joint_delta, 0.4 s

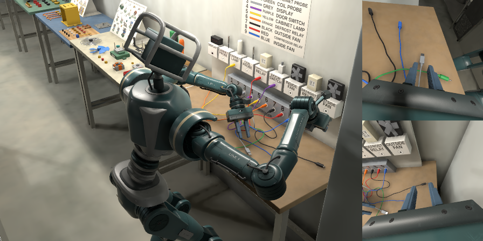R joints 100 88 -78 117 -94 67 19, 476 -379 248, 69 15 -71, 21 -98 1, 30. L joints 77 27 -86 98 -70 56 -49, 399 -62 63, -22 -67 -71, -95 32 0, 25. Torso joints 328. Base. Camera -543 -1132 1021, 43 73 -53, 85 -52 -4

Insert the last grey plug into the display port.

R500500500500500499499500 L478491493473494495472500
